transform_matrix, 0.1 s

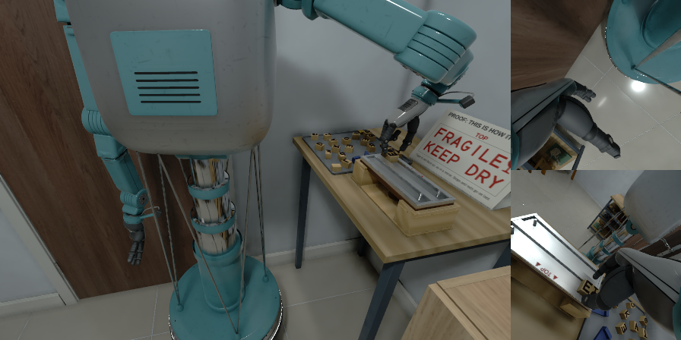R 52 -532 918, 2 -2 -100, -26 97 -2, 23, tips 15 20 124, 15 73 126, 7 43 74. L -74 279 542, -82 -3 -57, -54 -29 79, 96, tips 15 12 123, 21 -106 124, 4 -106 125. Base. Camera -648 -204 1268, 85 8 -52, 8 -100 -3
right matrix: -0.966 -0.258 0.018 0.052 -0.258 0.966 -0.017 -0.532 -0.013 -0.021 -1.000 0.918; gripper: 0.023; thumb: 0.015 0.020 0.124; index: 0.015 0.073 0.126; middle: 0.007 0.043 0.074
left matrix: 0.189 -0.541 -0.820 -0.074 -0.956 -0.292 -0.028 0.279 -0.224 0.789 -0.572 0.542; gripper: 0.096; thumb: 0.015 0.012 0.123; index: 0.021 -0.106 0.124; middle: 0.004 -0.106 0.125
base: 0.000 0.000 0.000

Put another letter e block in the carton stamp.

right matrix: -0.966 -0.258 0.017 0.052 -0.258 0.966 -0.016 -0.532 -0.012 -0.020 -1.000 0.930; index: 0.015 0.073 0.125
